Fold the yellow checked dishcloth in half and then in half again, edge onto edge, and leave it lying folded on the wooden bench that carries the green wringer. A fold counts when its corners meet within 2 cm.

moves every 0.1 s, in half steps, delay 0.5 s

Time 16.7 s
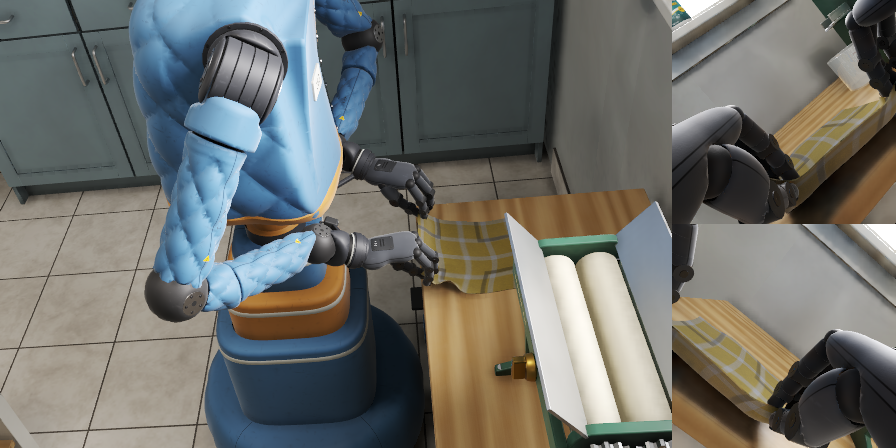C542 R510757498548588503588452505000t516540623i524555626m506556625r487548621e415700443 L512756539546587481419549532000t518457621i524445624m506445623r487449621e489705629

R533492501499500516500 L533490499505500513500
R514494501 L516494501503500507500
hold
hold
hold
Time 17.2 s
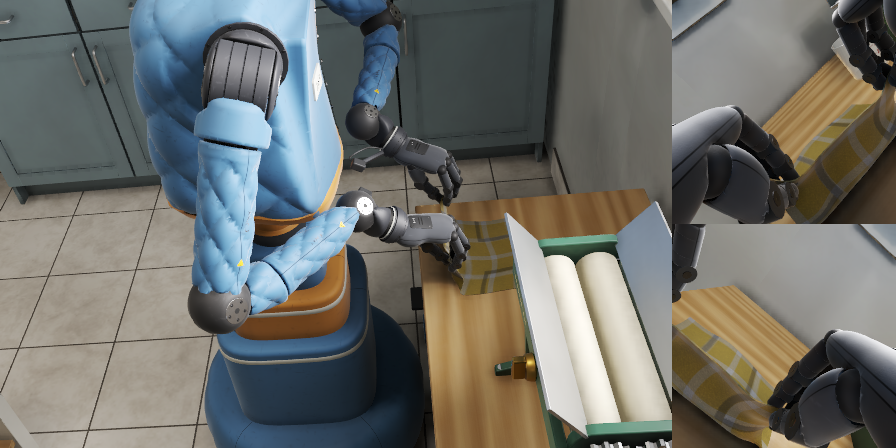C542 R523750498529596501596471506000t516540623i524555626m506556625r487548621e431703438 L524749539528595488412531536000t518457621i524445624m506445623r487449621e499697630

R519502498500502510500 L518500500504496509500
R537506498500502520500 L539504498507494518500e528482483
R550510496499502522500 L552510495508494522500e533478478
R550516494497502522500 L553514493508494522500e528480475
R546522495497500522500 L549520492508494522500e523484470
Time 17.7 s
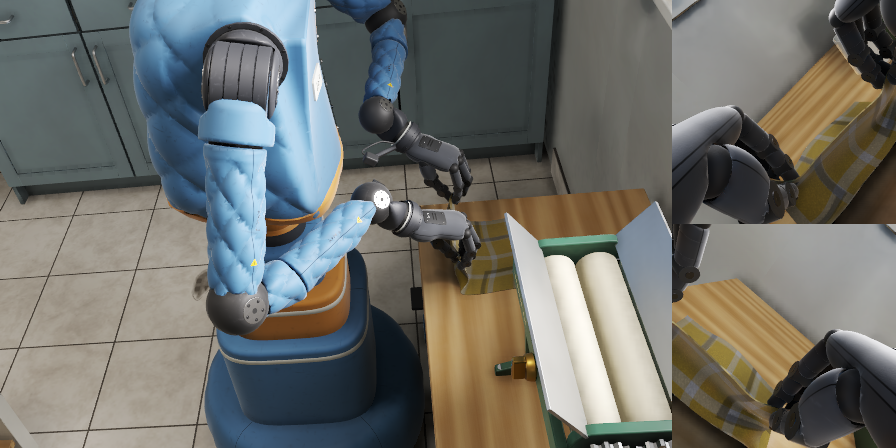C542 R526749499524597501597476506000t516540623i524555626m506556625r487548621e437705438 L527748539524597490411526536000t518457621i524445624m506445624r487449621e502695630

R542528496499500522500 L547526491506494522500e521488468
R540532494499502522500 L544530493506494520500e518490465
R538532496499502522500 L540532496508494520500
R527526498499502522500 L531528496508492522500
R518520500500502520500r500501500 L521520498506494520500t500495499
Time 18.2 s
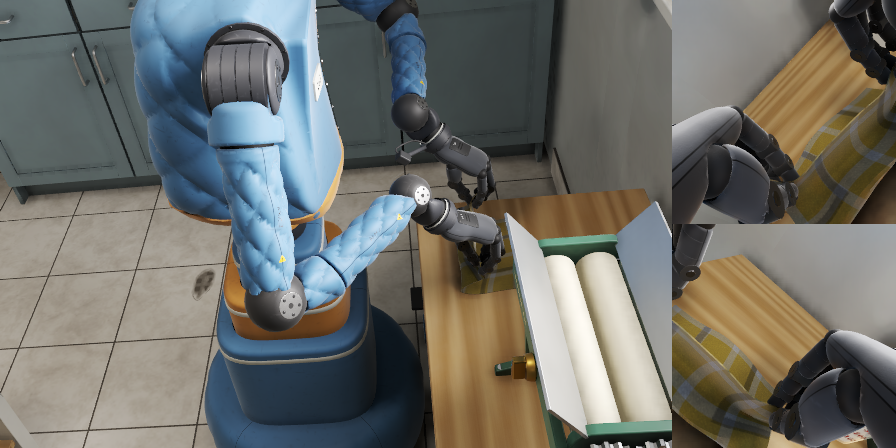C542 R537753497506600500600494504000t516540623i524555626m506556625r487548621e451707441 L539752537507600497406508533000t518456621i524445624m506445624r487449621e508691626

R510508500t502506498i500495498m500501499r500506501 L510508500502496509500t500501500i500502499m500497500r500496500
R504500499498500500500t501494500i501506499m500508500r499510500 L504500501500498498500t499511502i501493500m500491501r499489500
R502496500499500494500t501485500i501515500m500513500r498519500 L502496500499500494500t499518503i501487501m500487501r499484501
R504498501499500494500t501483501i501516500 L502496500497500493500t500517502i501487501r499490500
R504496499499500494500t500489501i501509500r499511500 L504498501497500495500t500510501i501492500r499492500
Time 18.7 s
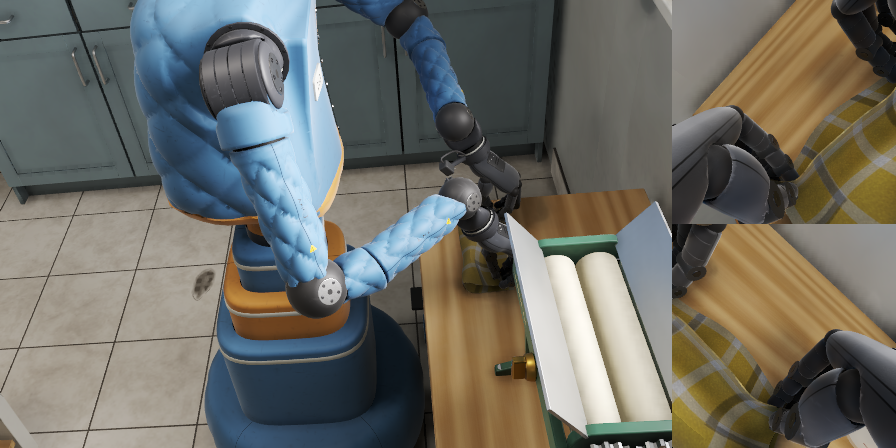C542 R545762496484599499599516503000t516540623i524555626m506556625r487548621e466708446 L549760536486599503405486526000t518456621i524445624m506445624r487449621e512689616

R504496501501500494500t500496500 L504496501499500496500
R506494499501500494500 L506494501499500494500
R510492500499500494500 L508492502499500494500
R512490501499500494500 L512492501499500494500
R512488501501500494500t500498500i500502500m500502500r500502500 L514488501499502494500t500502500i500498500m500498500r500498500
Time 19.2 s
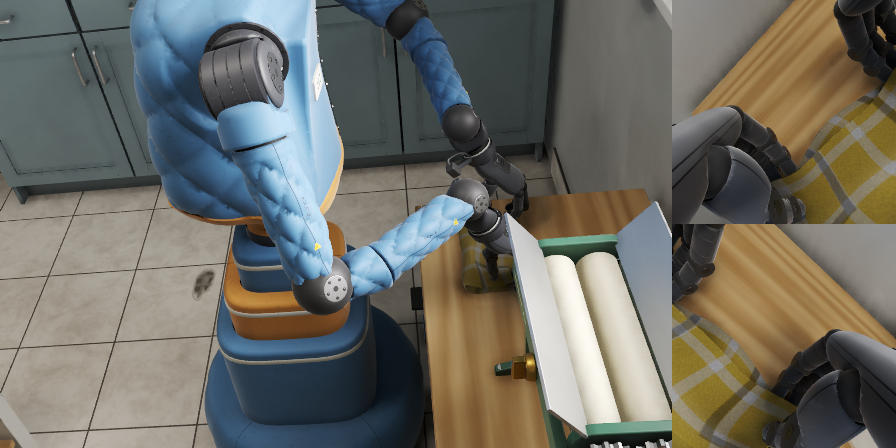C542 R547763496484599499599516502025t517527624i525569625m506568625r486567621e468708448 L550761536487599503404487525025t517473624i525432625m506432625r486434621e513689614

R509478498502500492500t500494500i501506500m500506500r499506500 L512484501498516498500t500506500i501494500m500494500r499494500
R501470496500498492500t500494500 L508480502498530500500m500494500
R489468494500498490500 L504478503498534500500e520472523
R478470489500498490500 L500476502500534500500e520468521
R470474486500496490500 L499476504500536500500e516470520
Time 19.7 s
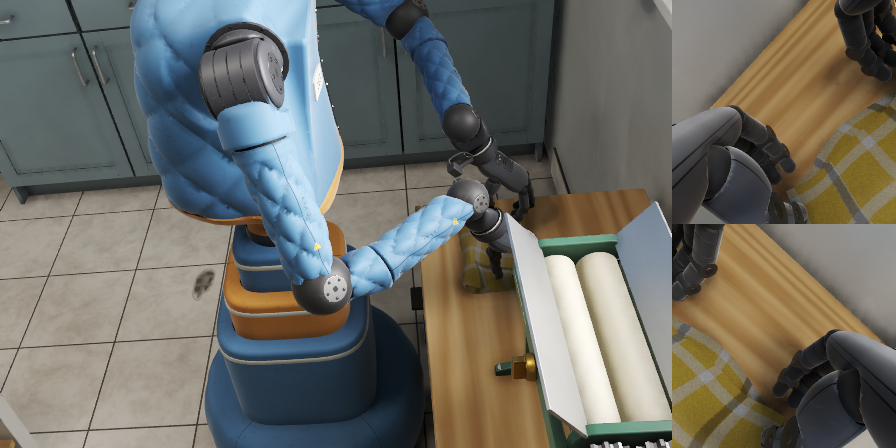C542 R550761496490599499599510502028t517525623i526569625m506569625r485569621e468708448 L553760536492600502404492526028t517475624i526431624m506431625r485431621e513689614

R466478487501496488500 L495478505500536500500e514472521
R464484486501498488500 L490480508500536500500e514472521
R462488486502498490500 L488480508500536500500e512472519
R462488486502496490500 L486482509498534500500e510470519
R462490486500496490500 L482488508498534500500e511472517
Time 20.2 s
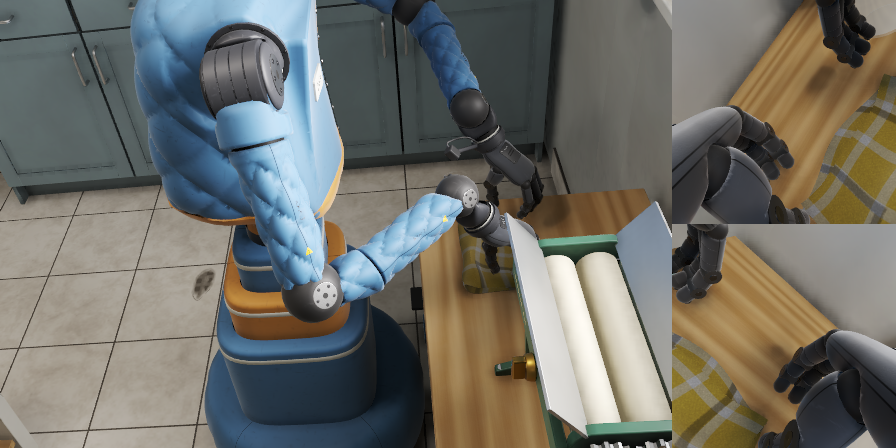C542 R549754494499600500600501504039t517519623i526575625m506575625r485575621e465707444 L555755536494600504414493551040t517481624i526425624m506425625r485425621e516683619

R462490488500498490500 L481492510500536500500
R462492488500498490500 L480494510500536500500
R462492486500496490500 L480496510500536502500
R460494486500496490500e460476475 L477500512502536502500
R462494488500498490500e460476477 L480502510500534500500
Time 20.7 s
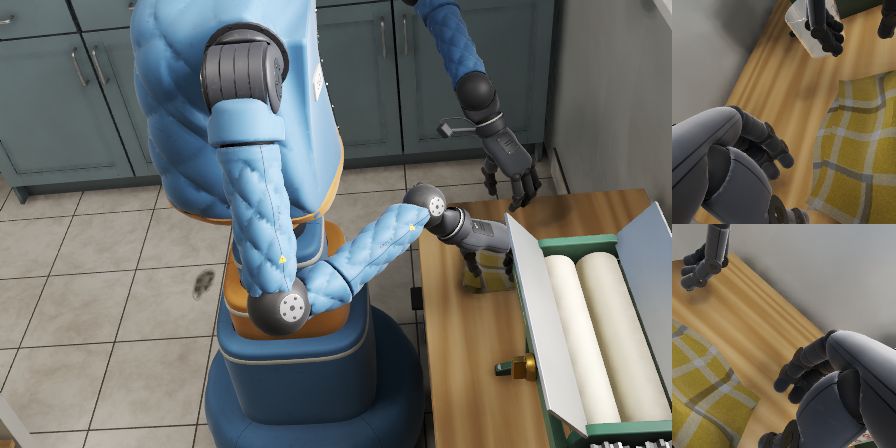C542 R539750490509600501599491507040t517519623i526575625m506575625r485575621e453703436 L553750538496600505436494577040t517481624i526425624m506425625r485425621e520675625

R462496488502498490500 L480504508500534500500
R462496486502496490500 L484508509500536500500
R462496486500496490500 L486510507500536500500
R470496490500498490500 L489512504500536500500
R477498495 L493508503500534500500
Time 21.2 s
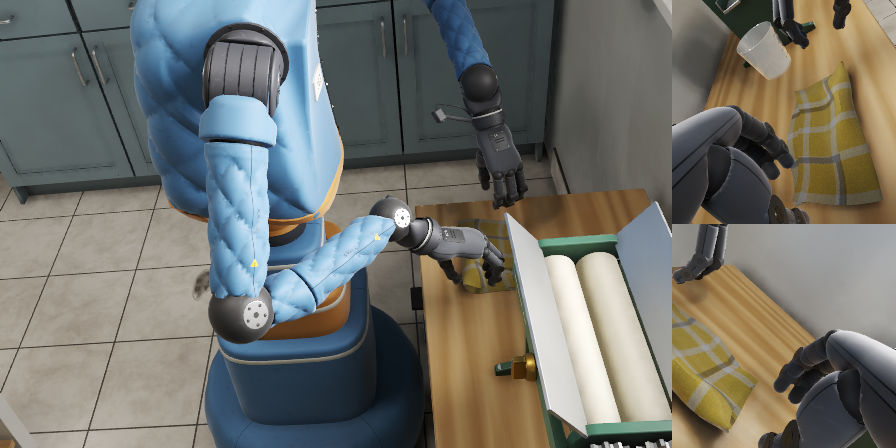C542 R529749486519598502598481510040t517519623i526575625m506575625r485575621e441698429 L547750540497600507466493594040t517481624i526425624m506425625r485425621e523668628

R486498497500500498500 L496504501500520500500
hold
R498498502
hold
hold
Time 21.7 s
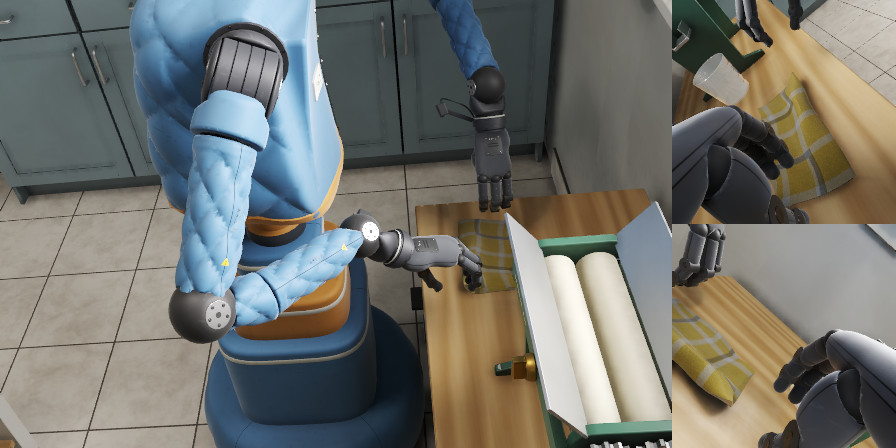C542 R521748482528596504595472512040t517519623i526575625m506575625r485575621e429692425 L544753542500600507499493600040t517481624i526425624m506425625r485425621e524666626

hold
L492504488500502500500
L488510477
L488522477500502500500e500514471
L491530484
L492536490
L495534495498502498500
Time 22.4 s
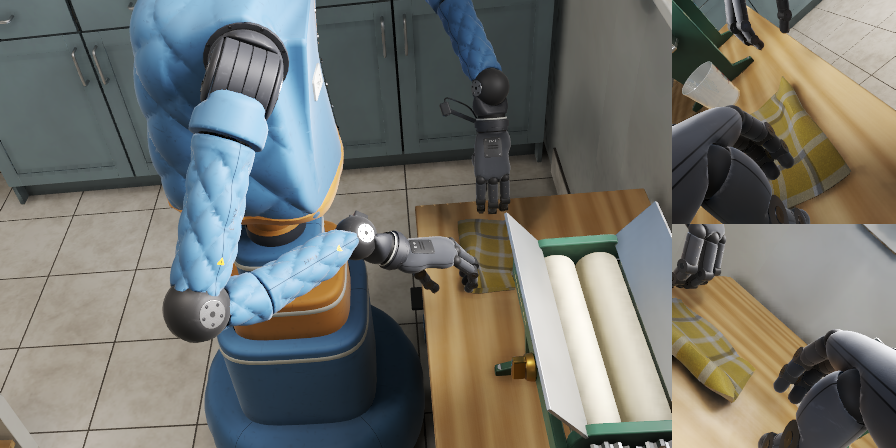C542 R520748482528596504595472512040t517519623i526575625m506575625r485575621e427691425 L544754542500600507505493600040t517481624i526425624m506425625r485425621e524667625

L496526499
L498514502
L500504502500500500500
L499502506
L500502518
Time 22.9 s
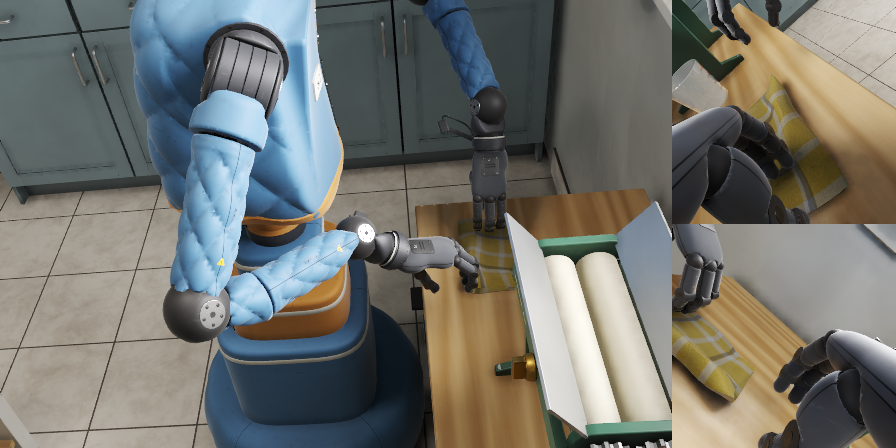C542 R520748482528596504595472512040t517519623i526575625m506575625r485575621e427691425 L542762537500600507506493600040t517481624i526425624m506425625r485425621e523672618

L500502537i500500501
L503502556
L503502566e494494546
L501504562i500502500e494492540
R499498504 L500504549500500500500
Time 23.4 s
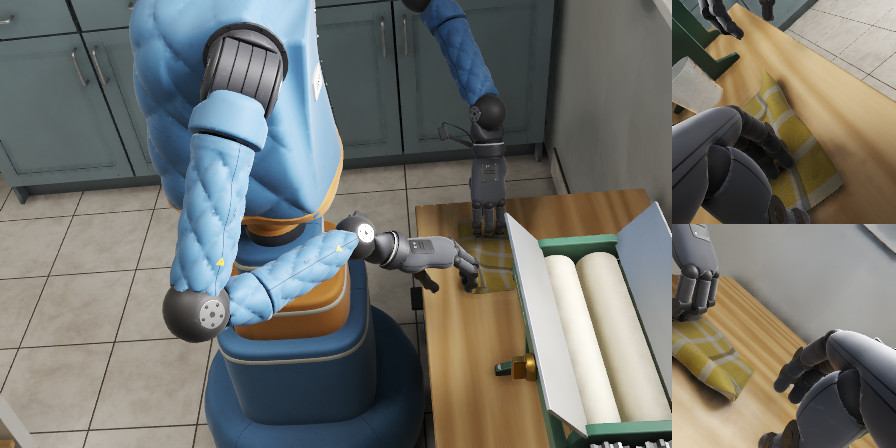C542 R520748482528596504595472512040t517519623i526575625m506575625r485575621e427691425 L542765537500600506507494600040t517481624i526425624m506425624r485425621e521675617

R498500518500500502500 L500508539487502501500i500503500
R499500535499500506500 L499510535473502502500
R500500549498500508500 L499512533467500503500
R502502558498500510500 L500514529465500503500t500499500i500503499r500502500
R504502560498500512500 L499514526465500503500m500502500r500501500
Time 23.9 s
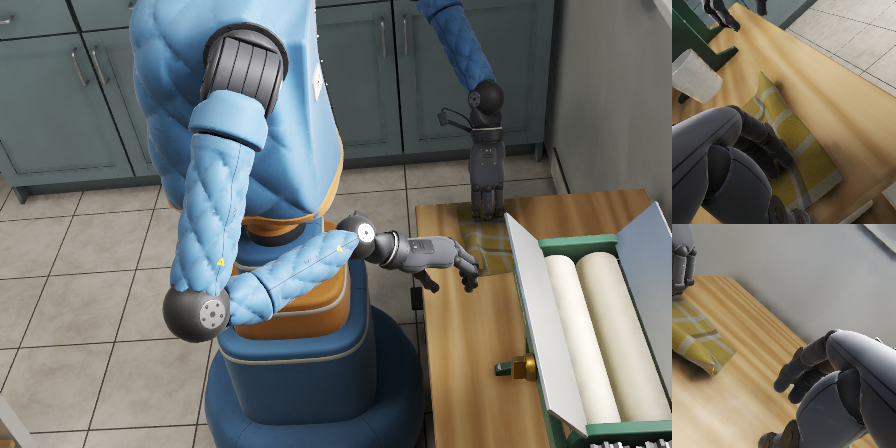C542 R520748482528596504595472512040t517519623i526575625m506575625r485575621e427691425 L543764550501600505507495600041t517481624i526423625m506425625r485425621e520673627

R506502560498500512500 L499514524465500503500t500497500i500503500m500503500r500503500
R506504560500500510500e535540548 L499514522465500503500i500502500m500501500r500505500
R506504560500500510500 L498512518465500503500t501493499i500504500m500503500
R508504559498500512500 L499512516465500503500t500497500m500501500
R510504559498500512500 L499510514465498503500t500497499m500502499r500502500
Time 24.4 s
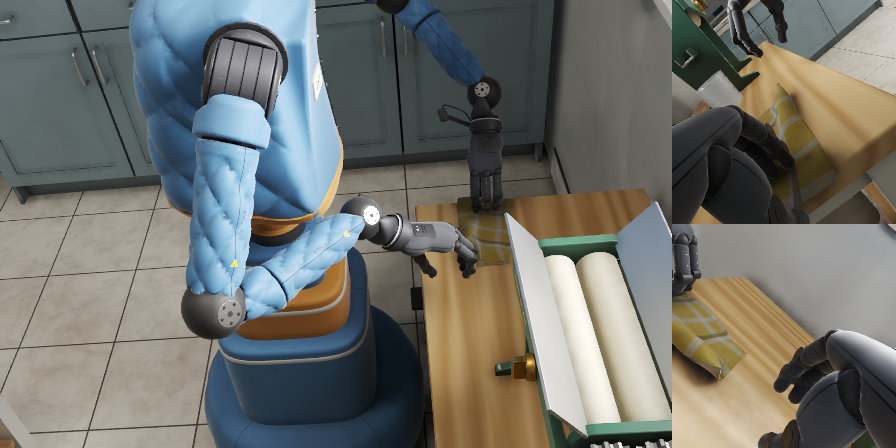C542 R520749494521598502597479512040t517519623i526575625m506575625r485575621e430698432 L543767556498597478507522597040t517481624i526426625m506423625r485426621e508685638

R510506557500500510500 L498508512465498501500t500500501m500503500r500503500
R511504555500500510500 L498506508467500501500t500497500i500501500m500507500r500505499
R513506556498500510500 L497502505477500501500m500511500r500505499
R515510556498500510500 L496496501490500500500t500495500m500506500r501506499
R513514556500500510500e540512551 Lm500503499r500505500
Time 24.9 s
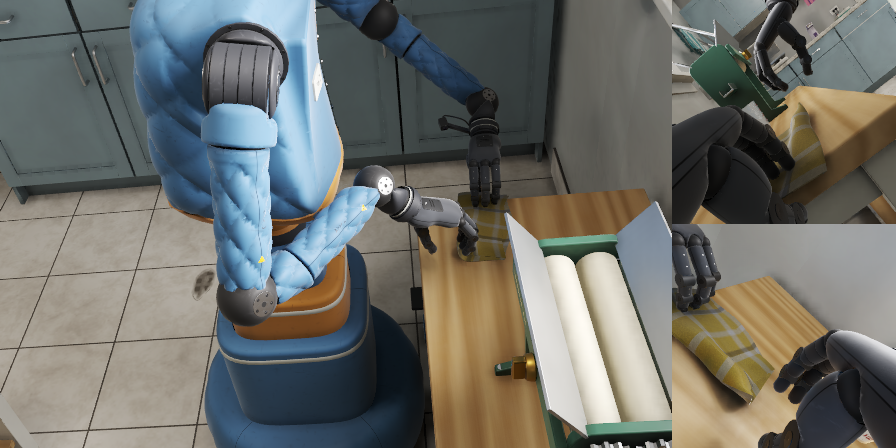C542 R522751510510599501599490512040t517519623i526575625m506575625r485575621e439709446 L544769559495584446506554584034t517476623i526427625m506424625r485430621e497697635

R513516554500500510500 L498494502500500500500t500496500m500500499r500505500
R512518541498500508500e538504534 L498490500t500496500r500505500
R506518528499500506500e538498512 L497484495t500496500r500505500
R501512513501500504500e527496499 L497486495t500496500
Lt500500499i500502500r500495500
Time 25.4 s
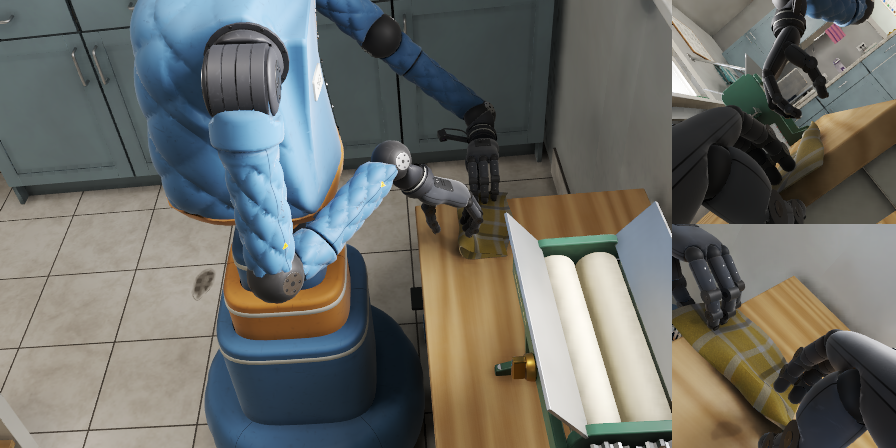C542 R525754526501600500599500512040t517519623i526575625m506575625r485575621e448716463 L544769560495571429505571570026t517472624i526428625m506432625r486436621e498701622

R498498500 Lt500495498i500505499m500502499r500495500
Lt500497500i500505500m500504500r500503500
Lt500499501i500505500m500504500
Lt500500501i500504500m500504501r501506500
Lt500497500i499505500m500504500r501506500
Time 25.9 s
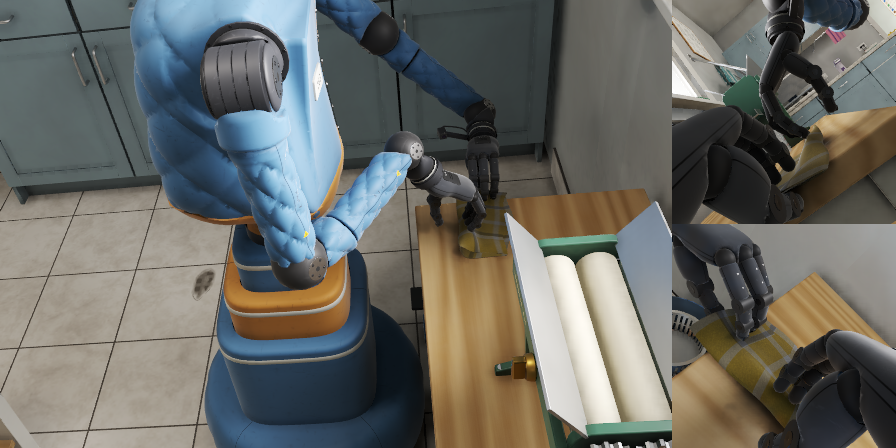C542 R527759534494600499599506512040t517519623i526575625m506575625r485575621e457717470 L544767560495571430505571571020t517466624i526428625m506431624r486442621e497701625

Li500505500m500505500r501506500
Lt500496500i500505500m500505500r501506499
Lt500497500i499506500m500505500r501507499
Lt500496500i499506500m500505500r500503499
Lt500495500i499507500m500506500
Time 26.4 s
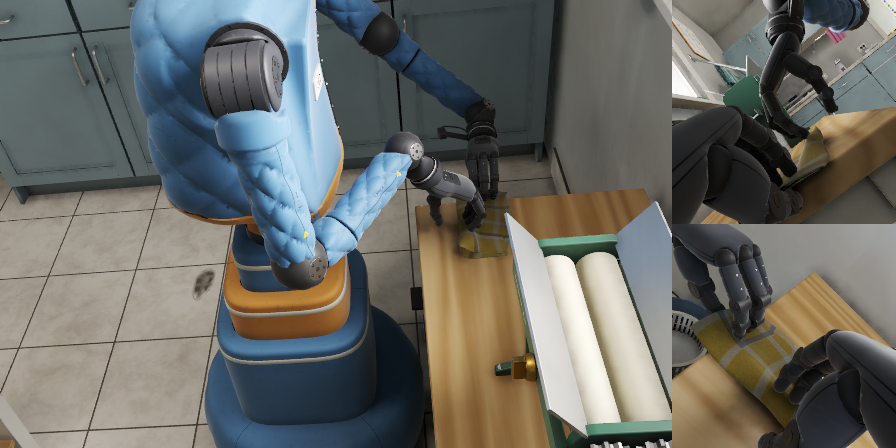C542 R527759534494600499599506512040t517519623i526575625m506575625r485575621e457717469 L544767560495571429505571571012t517464624i525436625m506436625r487444621e497701625

Lt500493499i499508499m500506499
Lt500498499i500504499m500507499
Lt501493498i499507498m500503499
Lt501487496i499510497m500504498r500503499
Lt502482494i499512496m500505497
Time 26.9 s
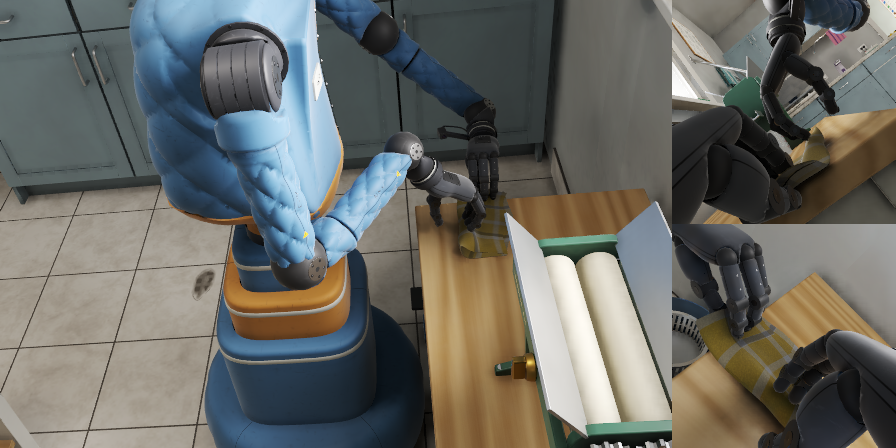C542 R527759534494600499599506512040t517519623i526575625m506575625r485575621e457717469 L544767559495570429505571570004t517462624i525441626m506443625r487447622e497701625

Lt502481494i499513495m500506497
Lt502482494r500503499
L496504501502500500500t502483494
Lt501489497i499509497m500504498
Lr500502499
R500498500
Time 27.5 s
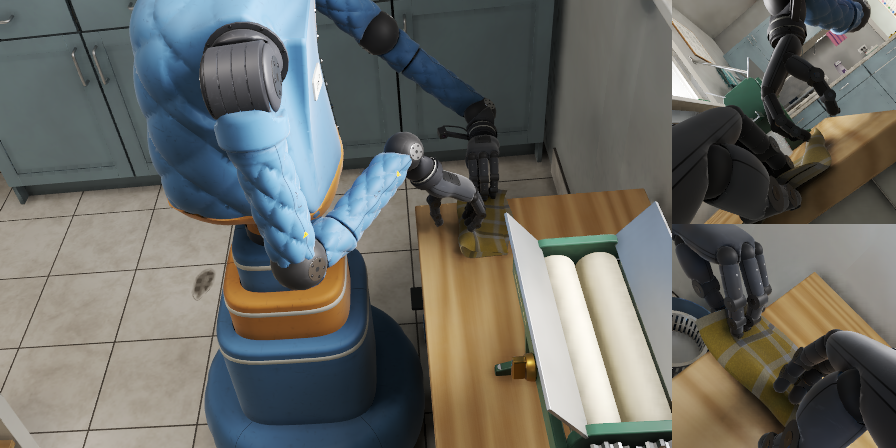C542 R527759534494600499599506512040t517519623i526575625m506575625r485575621e457717469 L544766559495570429505571570001t516461625i524443626m506444626r487448622e497701625

R502510500500500498500
R504524499501500494500
R502528498 L497502504
R500524498 L498498502
R500514500 L496484497e488504516
R498506500 L496470491m500505498
Rm500501500 L497458483506500499500t501489496i499509497
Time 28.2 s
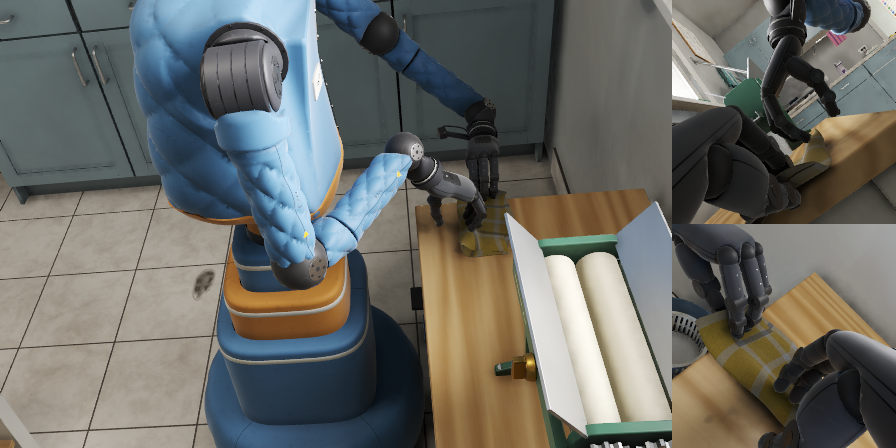C542 R528760534495600499599505512040t517519623i526575625m506575625r485575621e457717469 L544766559495570429505571570001t516461625i524443626m506444626r487449621e497701625

R496504499 L499450477515500499500t502488496i499510497m500505498
R496502499 L495452474518500500500t502487496
R496498499 L496458471521500498500t502485495i499510496
R494488499 L496466471521500498500t502484494i499511496m500506497r500501500
R493474494i500501500 L496474473519500498500t502483494
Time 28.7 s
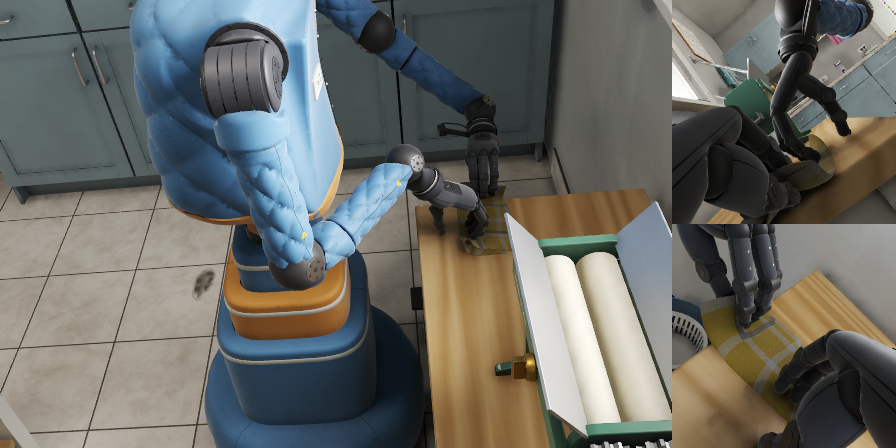C542 R529765534497600500599503512039t517519623i526574625m506574624r485575621e456717469 L543763559495571429505571570000t516459625i524444626m506444626r487450621e495701629

R486462479501496494500 L496478473517500497500
R474458458503490486500 L498480471517500497500r500501500e530472504
R466460436504486480500i500499500 L496482469519500498500
R465464421507484477500e454462386 L496486469521500498500
R467472411507482477500 L496488469521500498500r500501500
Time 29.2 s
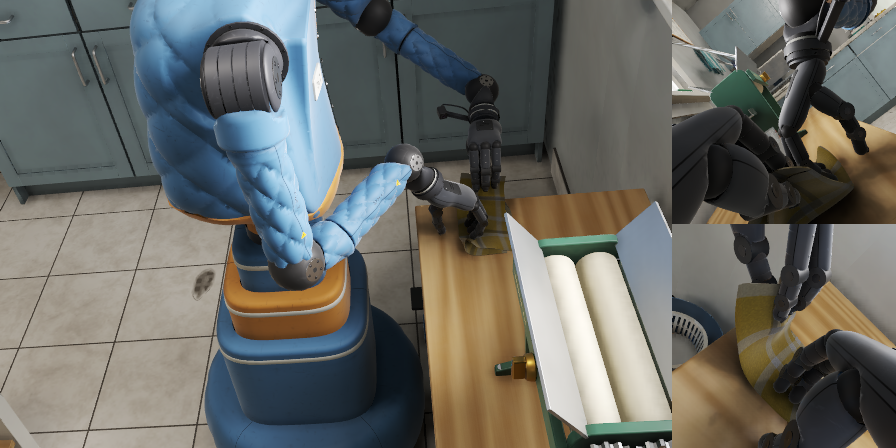C542 R528764534497600500599503512040t517519623i526575625m506575624r485575621e456717469 L543753552496582443506557582000t516460624i524444626m506445625r487451621e495696640

R468478408507482477500 L496490471520500500500
R471482406507484475500 L497494477516500499500
R471486406507484475500 L497496483511500498500r500501499
R474490417506484479500 L496496489506500499500
R478494430504486482500 L498496491504500499500
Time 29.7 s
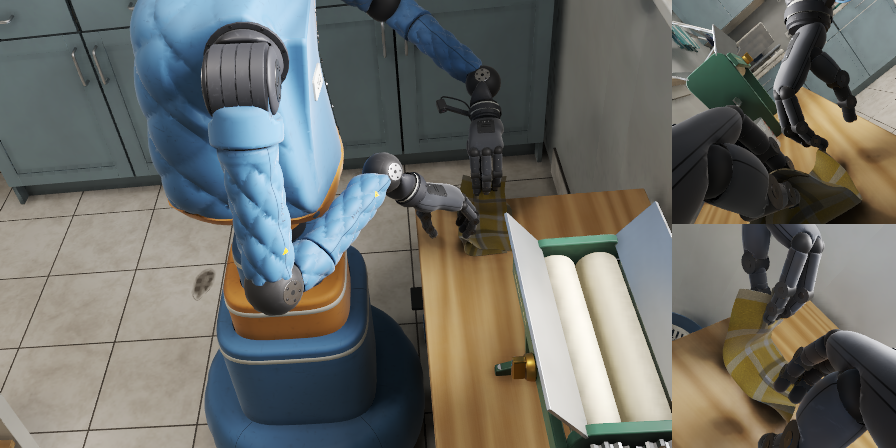C542 R522754521510599503597489522040t517519623i526575625m506575624r485575621e447712450 L542749544497591458507542591000t516460624i524445626m506445625r487452621e503689640

R487498456502492488500 L499498496
R493500484 L498498500502500500500i499511496r500499501
R498498498
hold
Lr500501500
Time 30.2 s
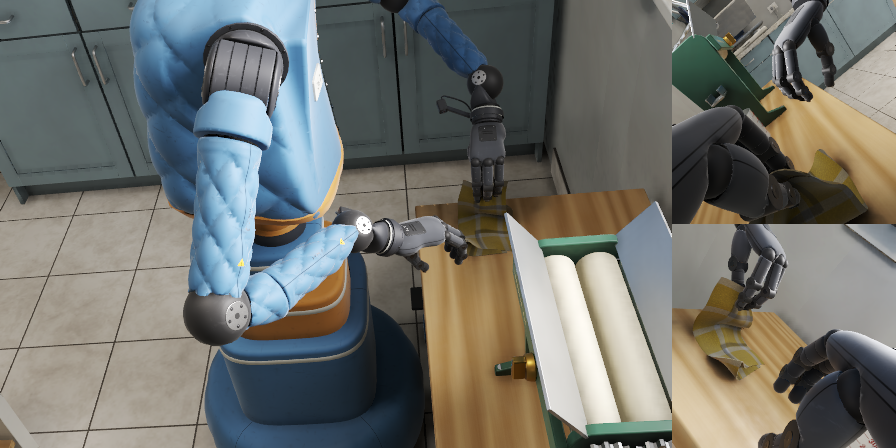C542 R516749497530594513588467535040t517519623i526575625m506575624r485575621e433691423 L542748539498596471507529595000t516460624i524445626m506445625r487453620e510683637

hold
hold
hold
L498498502r500501500
hold
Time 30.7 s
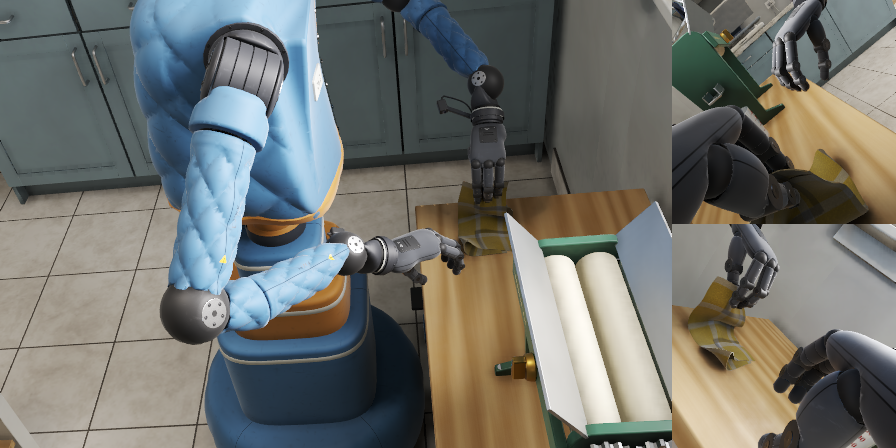C542 R514749491534593515585462538040t517519623i526575625m506575624r485575621e428686420 L542748538498596473507527596000t516460624i524445626m506445625r487453621e511683636

hold
R518498530496508511500
R536496561494514521500
R544496581492516527500e589574555
R543500587492516527500e587582582
R547504589492516527500e583580603
R545512585492516527500e579568613
R535520567492516527500e567546602 L498496500
R524530544491516525500e549528580
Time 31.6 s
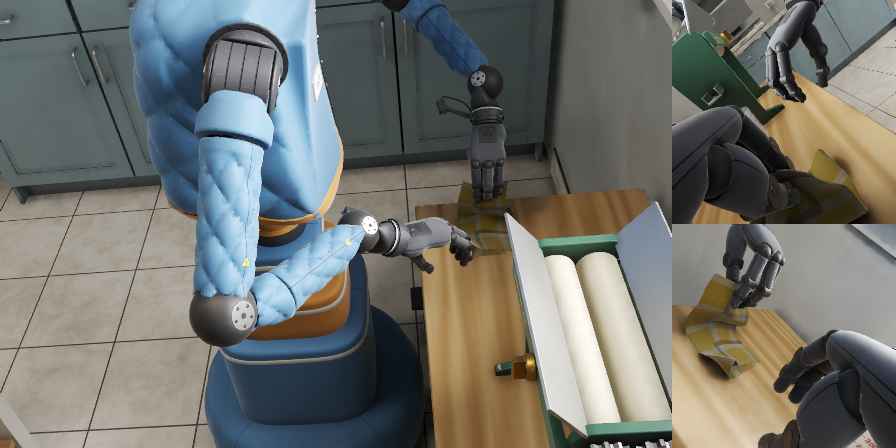C542 R519750499526596510591473532040t517519623i526575625m506575624r485575621e436692423 L542748538498596473507527596000t516460624i524445626m506445625r488454620e511683636

R508532520495510513500e524514544
R493532505
R482526496
R477516495
R472510496
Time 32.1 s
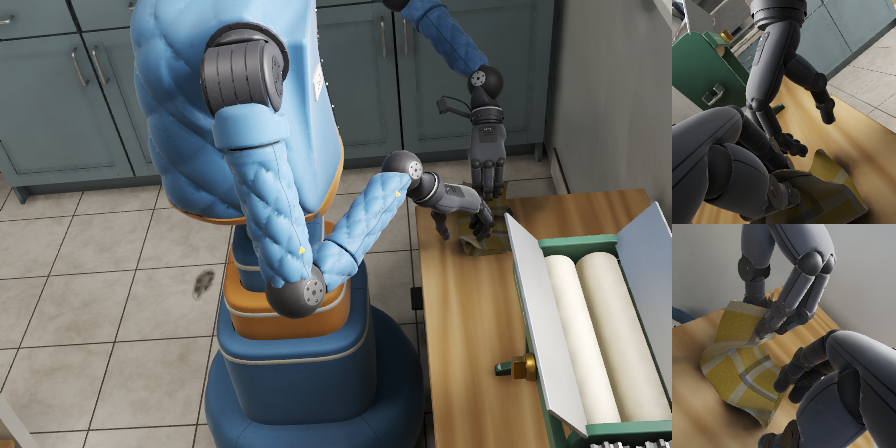C542 R530754520500600501598499519040t517519623i526575625m506575624r485575621e457711449 L542748538498596473507528596000t516460624i524445626m506445625r488454620e511683636

R470510496
R475510495
R480512496
R490512498
R494510499
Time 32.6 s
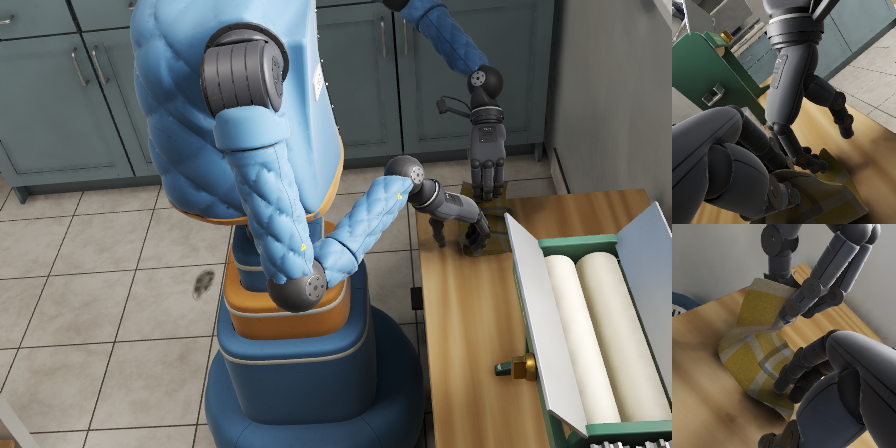C542 R527761521497600499599503516040t517519623i526575625m506575624r485575621e457713454 L542748538498596473507528596000t516460624i524445626m506445625r488454620e511682636

R496504501
R496500501i500501500
R496490501
R496474497500498500500
R495456487502494492500
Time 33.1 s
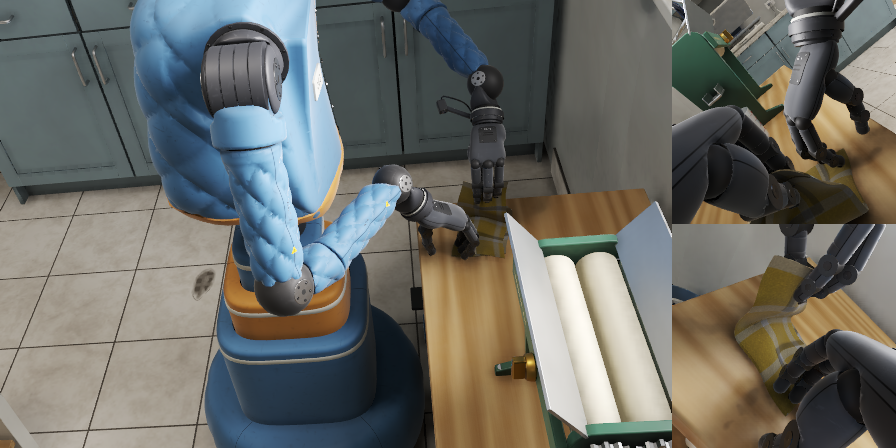C542 R522765520497600499599503516040t517519623i526574625m506575624r485575621e453713453 L542748538498596473507528596000t516460624i524445626m506445625r488454620e511683636

R490448471504490482500
R482452451506488479500
R476460438507486477500e464446409
R472470431507486477500e461434404
R470480428506486479500
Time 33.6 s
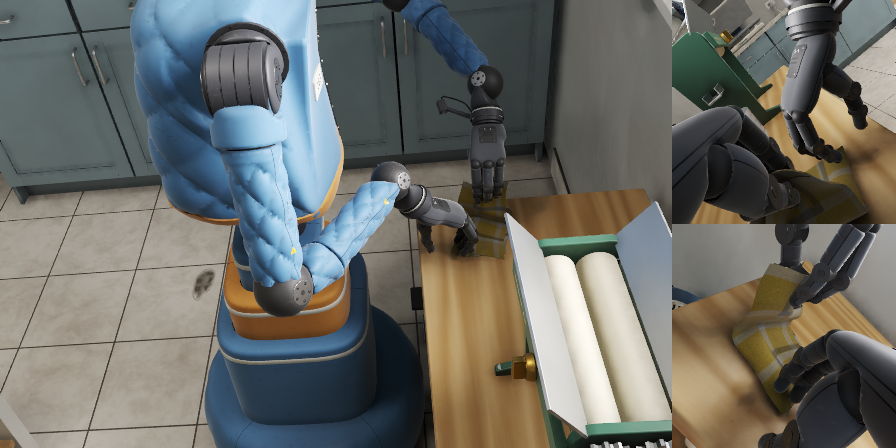C542 R522761519498600500599502517040t517519623i526575625m506575624r485575621e452712452 L542748538498596472507528596000t516460624i524445626m506445625r488454620e511683636

R473488433505486478500
R477492446505488478500
R484496470505492487500 L498498502
hold
hold
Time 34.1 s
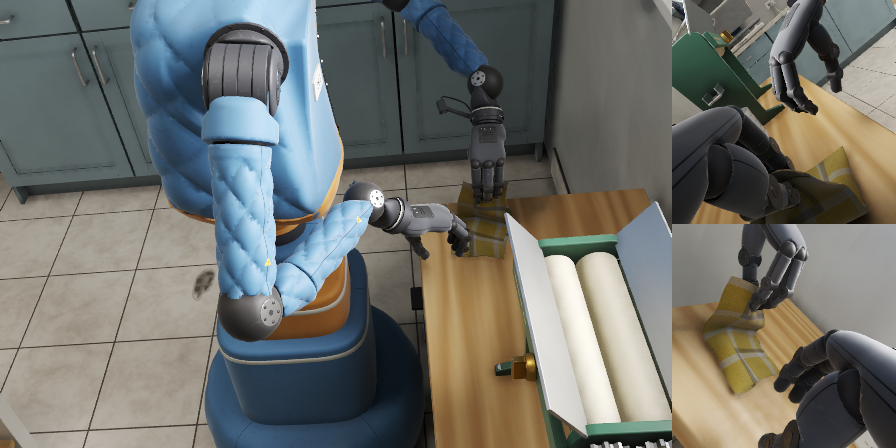C542 R517751505518598506594481528040t517519623i526575625m506575624r485575621e443701432 L542748538498596473507528596000t516460624i524445626m506445625r488454620e511683636

hold
L495498487508502500500
L489502473517504497500e531474468
L484506468519504496500e535470460
L479512471519504498500
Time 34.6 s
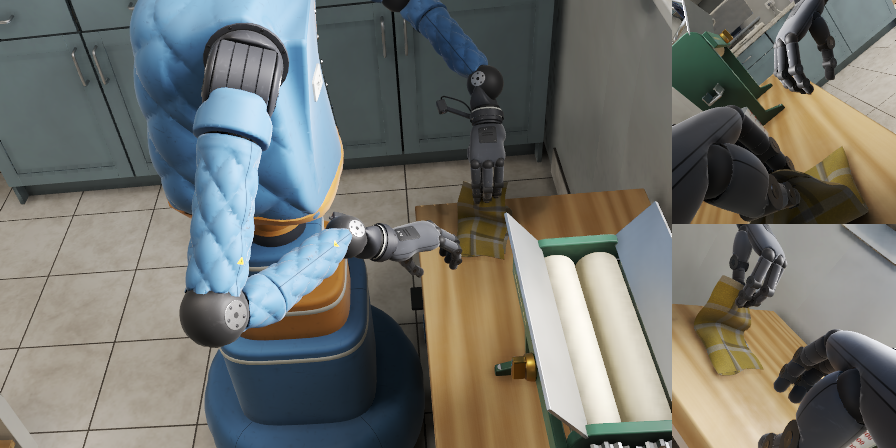C542 R513749495529595512589469534040t517519623i526575625m506575624r485575621e434688420 L542748538498596473507528596000t516460624i524445626m506445625r488454620e511683636

L479516475519504498500
L480520477521504496500
L482524478521504496500
L486524479519504498500
L489520483519504498500
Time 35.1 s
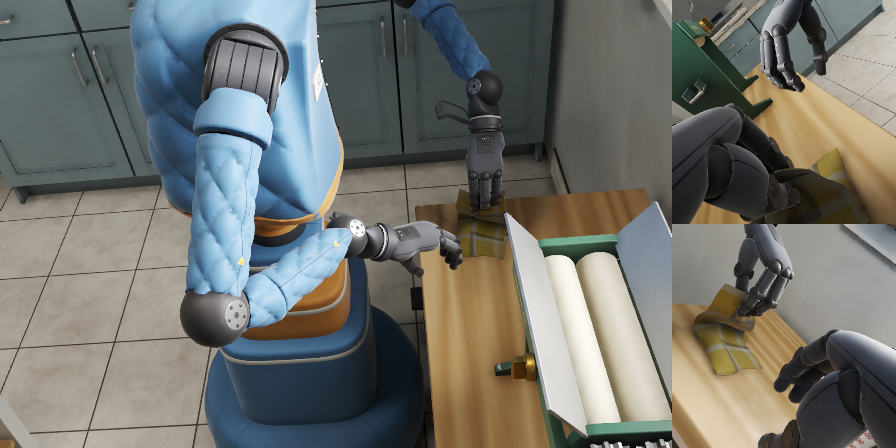C542 R513749495529595511589469534040t517519623i526575625m506575624r485575621e434688420 L539750533499599484510516598000t516460624i524445626m506445625r488454620e516679630

L495512487519504498500
L497504493513502499500
hold
hold
L495500497513500497500
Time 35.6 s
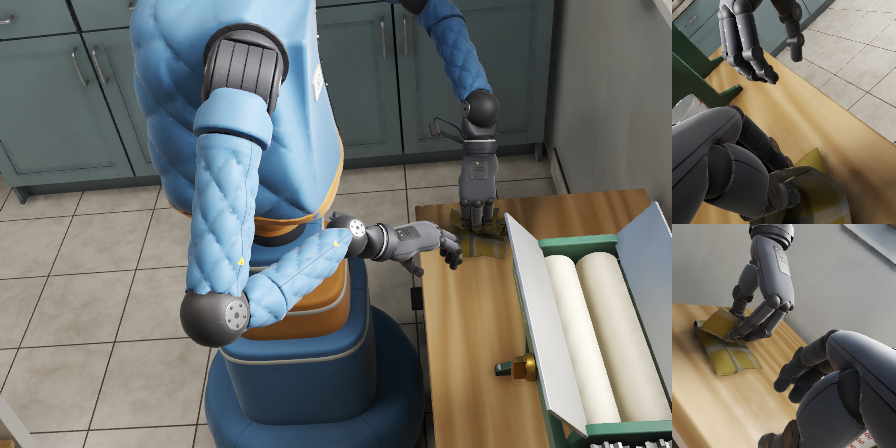C542 R513749495529595511589469534040t517519623i526575625m506575624r485575621e434688420 L535757527500600503514497599000t516460624i524445626m506445625r488454620e521676617

L494502491526500495500
L495500487532500494500
L496500491532500494500
L496500491532500494500
L496500491527500496500e490502441
